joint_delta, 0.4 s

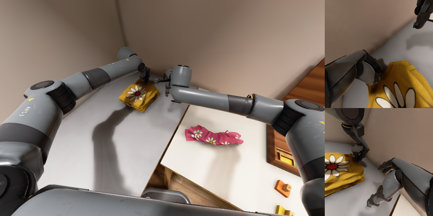R joints 65 40 -74 102 26 -62 84, 638 39 929, 18 17 -97, 97 12 20, 94, tips 17 -8 123, 29 102 125, 6 102 125, -18 102 121. L joints 65 45 -65 69 69 -52 19, 738 186 865, -10 2 -100, -93 34 10, 0, tips 17 -43 122, 24 -54 123, 6 -55 124, -13 -51 121. Torso joints 623. Base. Camera 126 8 1371, 62 7 -78, 11 -99 0

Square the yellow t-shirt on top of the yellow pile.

R500500500500500500500501t500500500i500500500m500500500r500501500 L506490501481504500490500t501495498i500502500m500502499r500499500 B500500500
